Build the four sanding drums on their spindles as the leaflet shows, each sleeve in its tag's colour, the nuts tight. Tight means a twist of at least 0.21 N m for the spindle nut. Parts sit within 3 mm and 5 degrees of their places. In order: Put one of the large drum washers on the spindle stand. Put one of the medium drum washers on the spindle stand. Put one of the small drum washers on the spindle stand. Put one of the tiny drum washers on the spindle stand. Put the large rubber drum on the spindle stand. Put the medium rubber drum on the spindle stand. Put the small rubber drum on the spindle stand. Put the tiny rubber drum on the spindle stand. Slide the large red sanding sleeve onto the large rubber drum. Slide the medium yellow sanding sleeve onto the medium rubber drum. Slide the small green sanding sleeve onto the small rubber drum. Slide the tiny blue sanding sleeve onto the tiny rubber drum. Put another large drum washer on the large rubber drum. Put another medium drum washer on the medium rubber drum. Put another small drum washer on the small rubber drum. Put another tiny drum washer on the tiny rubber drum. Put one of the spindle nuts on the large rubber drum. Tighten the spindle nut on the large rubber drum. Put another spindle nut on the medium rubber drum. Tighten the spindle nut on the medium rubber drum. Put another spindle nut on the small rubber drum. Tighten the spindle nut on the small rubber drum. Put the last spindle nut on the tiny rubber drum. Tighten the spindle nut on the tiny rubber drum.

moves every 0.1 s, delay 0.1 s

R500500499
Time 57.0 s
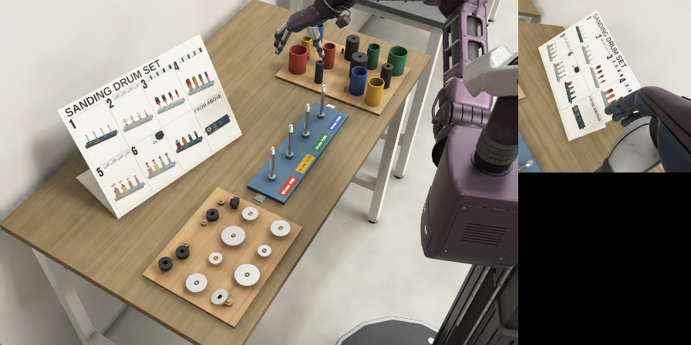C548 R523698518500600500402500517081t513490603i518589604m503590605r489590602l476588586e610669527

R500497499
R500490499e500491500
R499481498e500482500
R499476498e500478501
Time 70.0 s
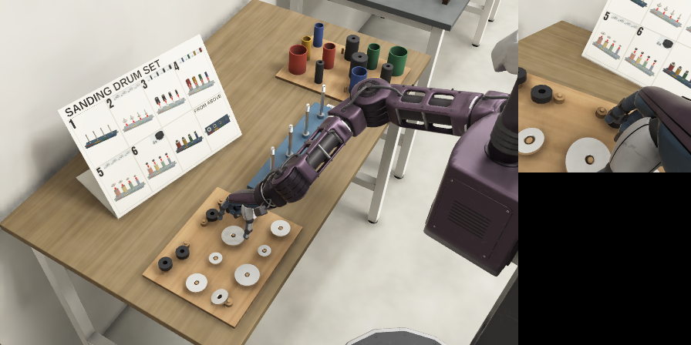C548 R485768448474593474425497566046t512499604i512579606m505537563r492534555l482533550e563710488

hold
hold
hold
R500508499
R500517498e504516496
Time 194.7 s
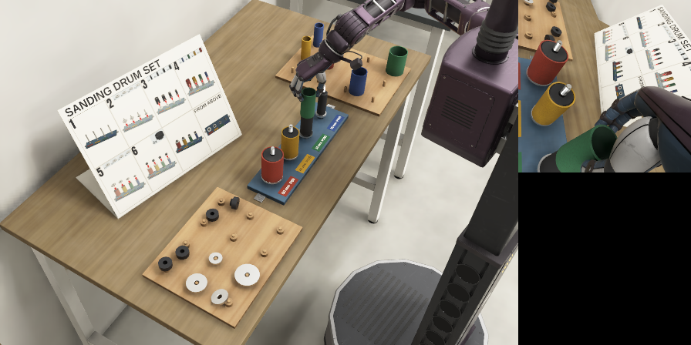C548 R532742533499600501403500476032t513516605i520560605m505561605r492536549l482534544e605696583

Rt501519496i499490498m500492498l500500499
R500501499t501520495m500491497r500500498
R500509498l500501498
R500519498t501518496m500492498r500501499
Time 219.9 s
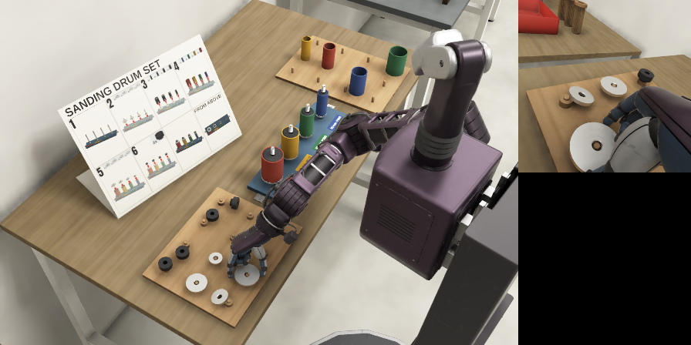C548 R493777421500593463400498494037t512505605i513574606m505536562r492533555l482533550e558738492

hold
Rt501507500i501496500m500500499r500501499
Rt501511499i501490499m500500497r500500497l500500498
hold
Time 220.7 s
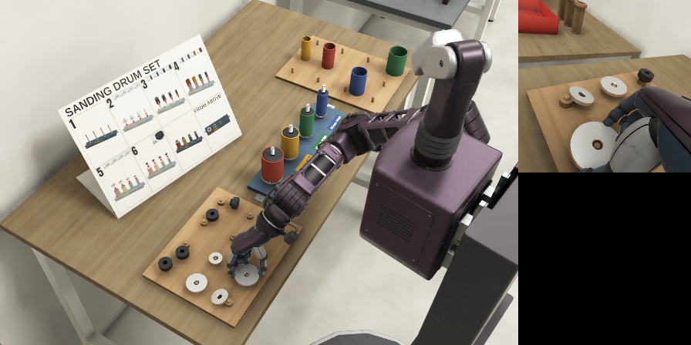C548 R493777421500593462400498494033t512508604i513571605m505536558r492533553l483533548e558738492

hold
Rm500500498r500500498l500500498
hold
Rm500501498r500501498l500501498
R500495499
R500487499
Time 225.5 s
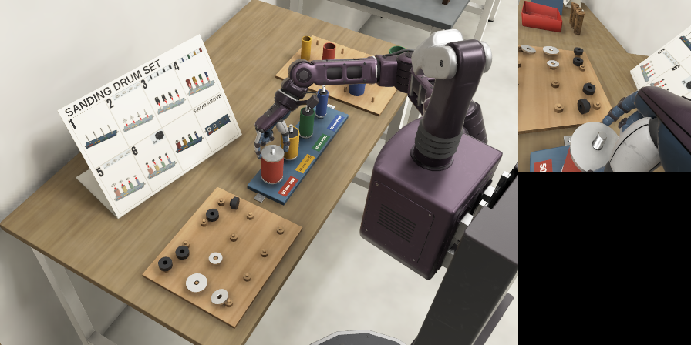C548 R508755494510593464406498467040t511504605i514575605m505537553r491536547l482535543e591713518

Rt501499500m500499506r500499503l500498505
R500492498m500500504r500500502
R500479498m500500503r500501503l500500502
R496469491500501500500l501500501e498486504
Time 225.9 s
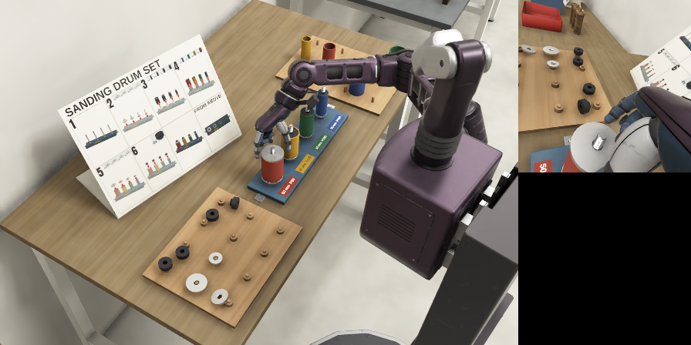C548 R508754494510593464406498467045t512500605i513578605m505536561r492534551l481533548e591713518

R488469477500503500500r500501503l501500501e491485504
R480477462500505500500r500500502
R475488452500508500500l500500501
R473496448499509500500l500500501
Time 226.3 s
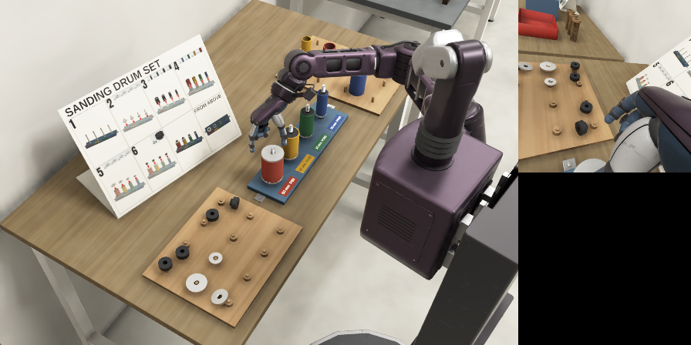C548 R505744489509593464405498470045t512500605i513578605m505536562r492534554l482533549e587708519

R473499448499508501500
R473500448500508501500
R473499448500508500500
R473499447500509500500
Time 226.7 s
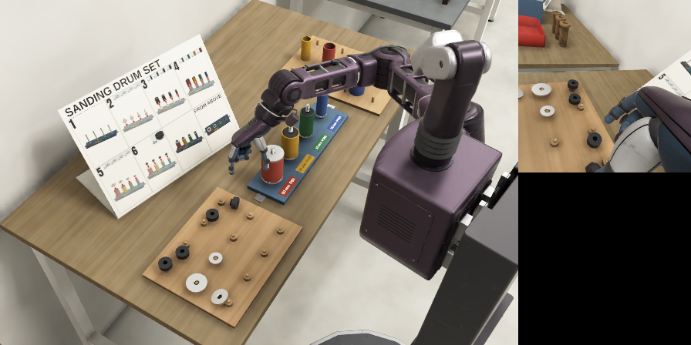C548 R493742466504593463402497482045t512500605i513578605m505536562r492534555l482533550e573709516

R473499448500509500500
R473500447500509501500
R473500448500508501500
R474502448500509500500e457506465
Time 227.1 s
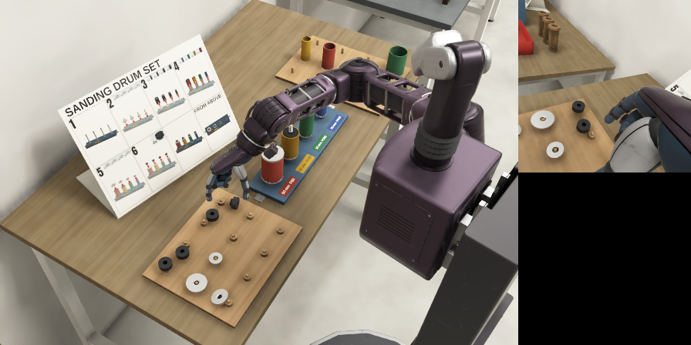C548 R481742445500593463400498494045t512500605i513578605m505536562r492534555l482533550e555712507

R474505448500511500500e459507461
R476515452500510500500e467513460
R479529458500507501500e476520461
R484541469500504501500
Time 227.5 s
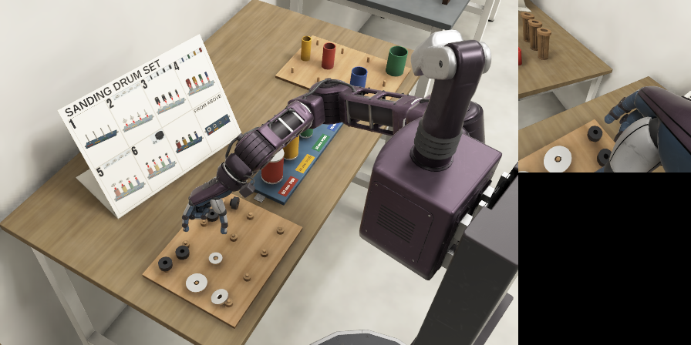C548 R470744425495593463400498507045t513500605i513578605m505536562r492534555l482533550e538716492

R490549480
R495547490
R499537497
R500524499
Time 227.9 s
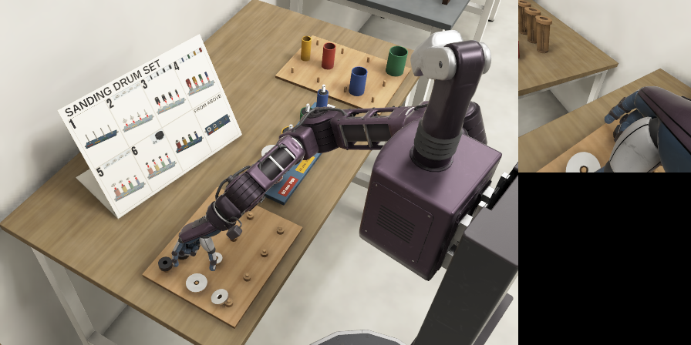C548 R465762416494593463401497511045t513500605i513578605m505536562r492534555l482533550e536726481

R501512500
hold
hold
hold
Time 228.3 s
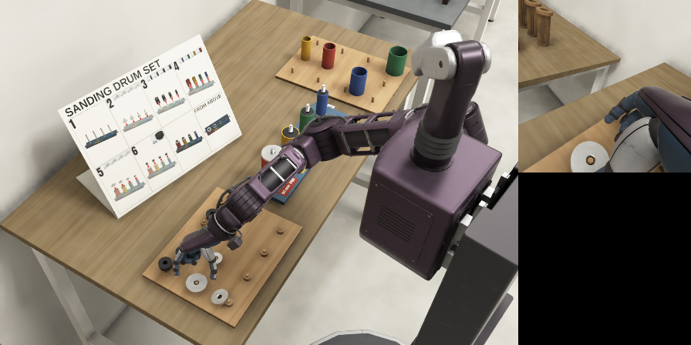C548 R465768416493593463401497511045t513500605i513578605m505536562r492534555l482533550e537729480

hold
R500508500t500503500i500497500
R500517500t500504500i500494500
R500522500t500503500i500497500e503507496
R500519499t500503500i500495500
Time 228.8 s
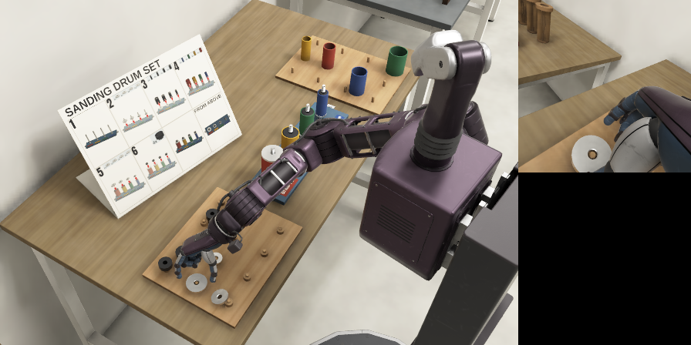C548 R465773416493593463401497510040t513503605i513574605m505536562r492534555l482533550e538731479

R501512499t500501500i500501500
hold
Rt500499500
hold
Ri500501500
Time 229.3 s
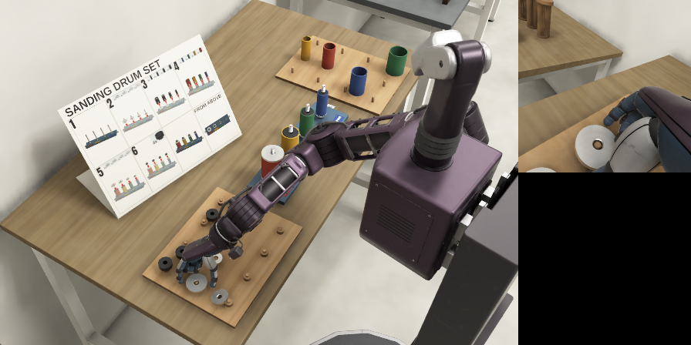C548 R465777416493593463401497511039t512504605i513574605m505536562r492534555l482533550e539733478

Rt500510500i500494500
Ri500494500
hold
Rt500501500i500495500
Rt500498500i500498500
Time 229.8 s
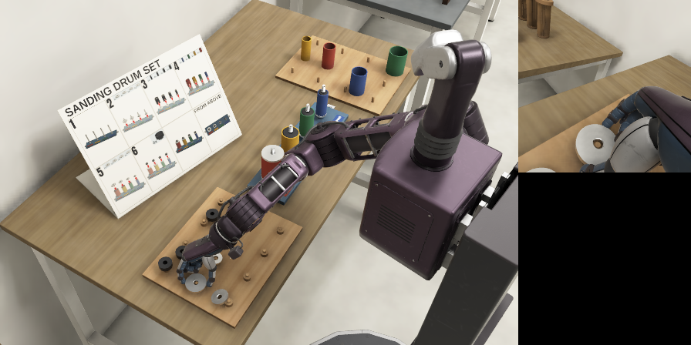C548 R465777416493593463401497511028t512512605i513569605m505536562r492534555l482533550e539733478

Rt501503500i501494500m500500499r500500499l500500499
Rt501510498i501491499m500500497r500500497l501500498
Rt501510499i501490499
R500495499t500511498i500489498m500500497l501500498
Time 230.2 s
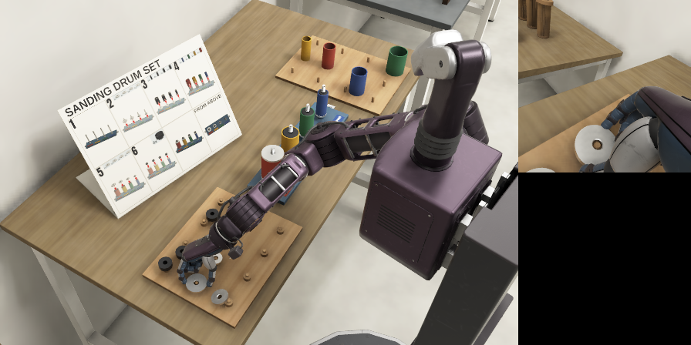C548 R465777416493593463401497511027t513512605i513567605m505536561r492534554l482533549e539733478

R500488499i500488499m500500497r500500498l501500498
R500474500r500500498
R501460501t501511499m500500497r500500498l500500498
R503449504e490473514
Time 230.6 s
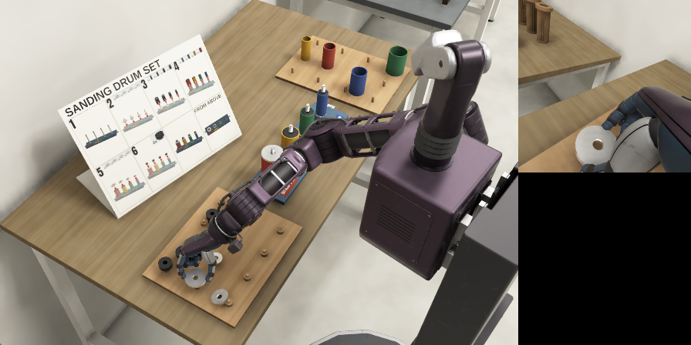C548 R465770416493593463401497511027t512512604i512566605m505536557r492534551l483533546e538731479

R506445509i502489498m500500498r500500498l500500498
R511448518m500500498r500500498
R517456529500498499500
R522469540500497499500
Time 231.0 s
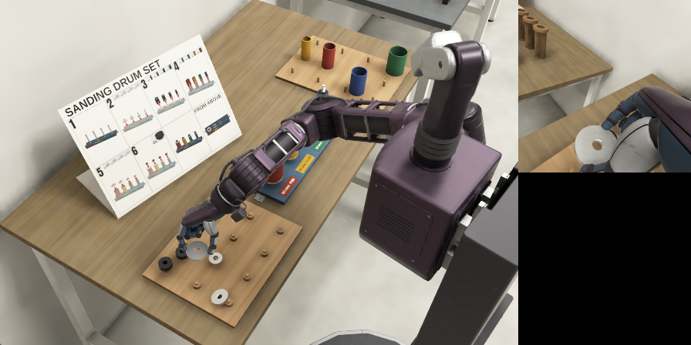C548 R467751420493593463401497511027t513512604i513565605m505537555r492534549l482533545e536720487

R526483547500497499500m500501499r500501499l500501499
R528494550500497499500e541490540
R529498552500497500500e546490538
R528500552500497500500
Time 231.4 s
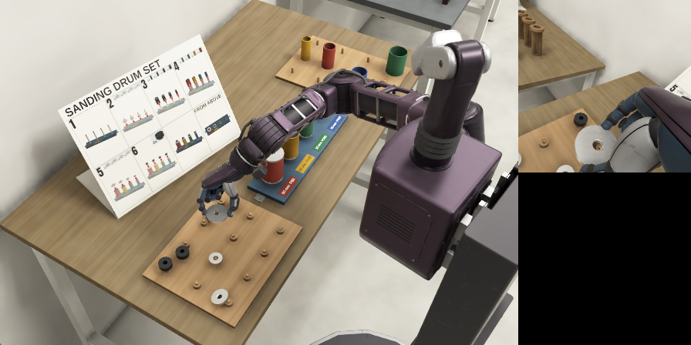C548 R479742440495593463400497506027t512512604i513565605m505537553r492535548l482534543e548714502

R529500551500497499500r499501499l500501499
R529500551500497499500
R529500551500497500500
R528500551500497500500
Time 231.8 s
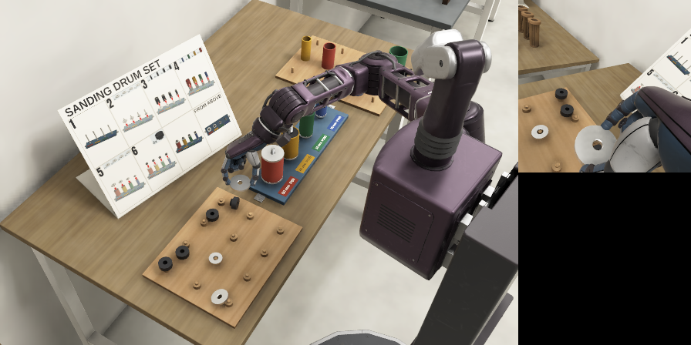C548 R491742462496593462400497502027t512512604i513565605m505538553r491536547l482535543e569711514

R527500550
R527500551501498499500
R528500550501497499500
R529499551500497499500
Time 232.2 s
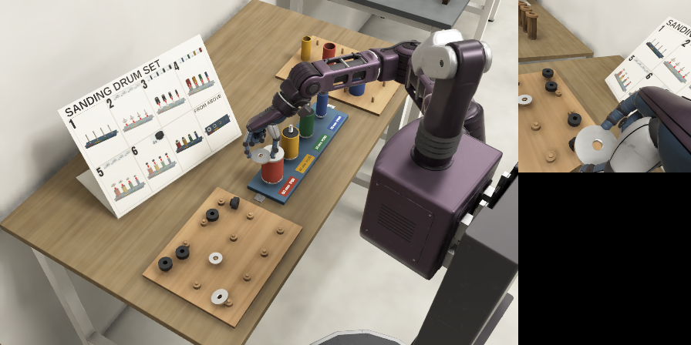C548 R502742483498593463400497499027t512512604i513565605m505538553r491536547l482535543e588707519

R528499550500497500500e534489501
R528501550500497500500
R527502548501497500500
R523506541500497499500
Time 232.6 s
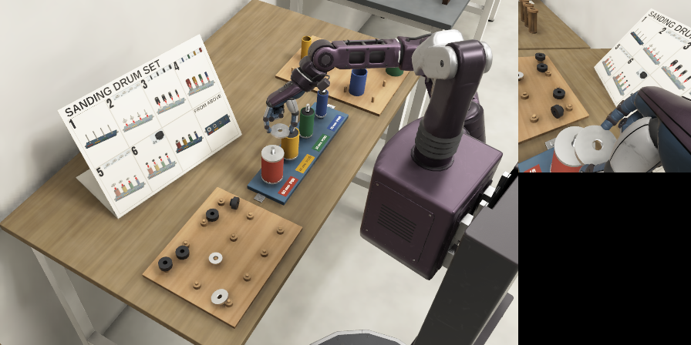C548 R514742503499593462400497495027t512512604i513565605m505538553r491536547l482535543e602703520

R515511528
R508512515
R503507505501500500500
hold
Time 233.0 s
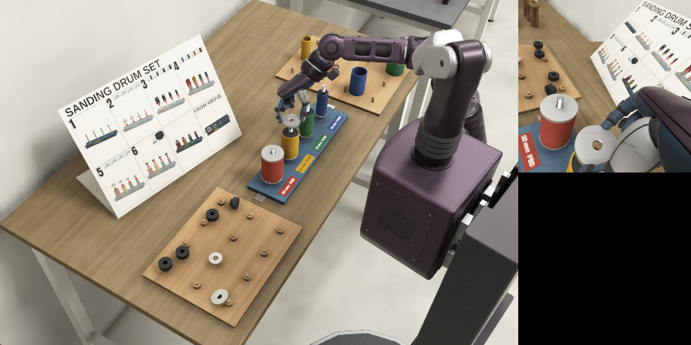C548 R520746514500592462400498493027t512512604i513565605m505538553r491536547l482535543e607704519

hold
hold
hold
R499504498
R499509497
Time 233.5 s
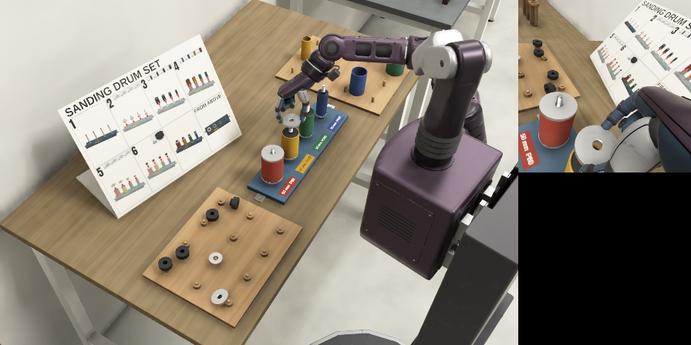C548 R520746514500593463400497493027t512512604i513565605m505538553r491536547l482535543e607704519

R500510497
R500508498
R500509499
R500512499
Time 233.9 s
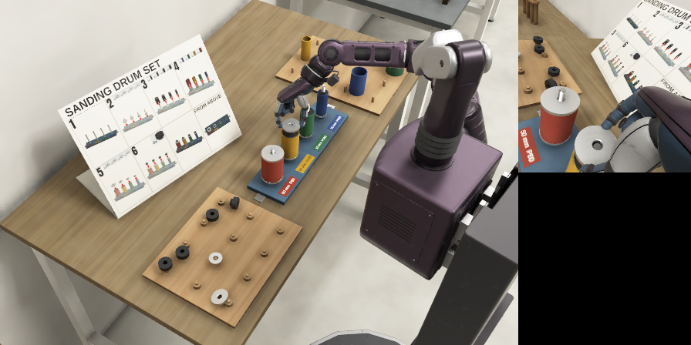C548 R520750514500593463400497493027t512512605i513565605m505538553r491536547l482535543e607706518

R500512499
R500510499
hold
hold
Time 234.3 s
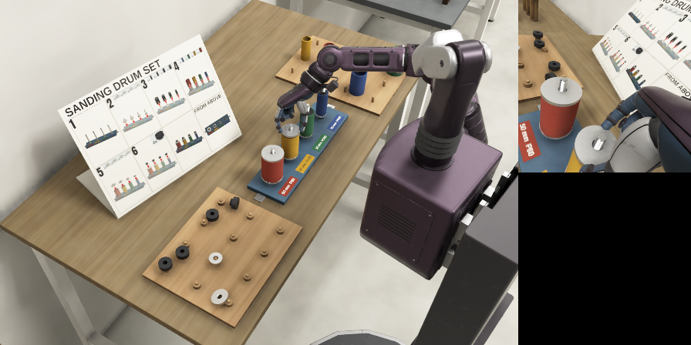C548 R520755514500593463400497493027t512512605i513565605m505538553r491536547l482535543e606708518

hold
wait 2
Rt500506500i500495500
Rt499500500i500499500
Rt500498500i500502500
